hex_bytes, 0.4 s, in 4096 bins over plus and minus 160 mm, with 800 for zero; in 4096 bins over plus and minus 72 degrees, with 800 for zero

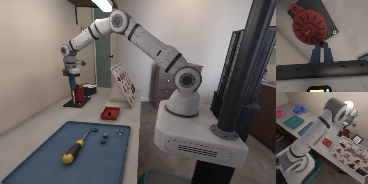R -409 253 799, 0 100 0, 85 0 -52, 8. Base. Camera 1164, 2 31 95, 100 -6 0

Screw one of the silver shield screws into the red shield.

7FF7FC801800800B5FF43800800800
